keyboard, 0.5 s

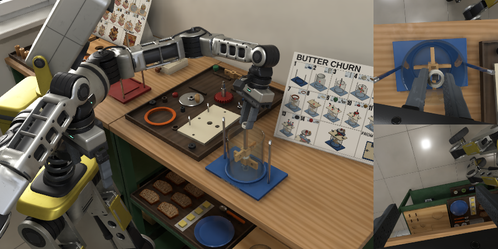R -260 638 747, 0 100 0, -71 0 70, 110. L 121 770 1076, -26 96 -14, -47 0 88, 22. Base. Camera 970, -4 58 81, 100 7 0

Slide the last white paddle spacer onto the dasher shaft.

L> a1 f6 x22
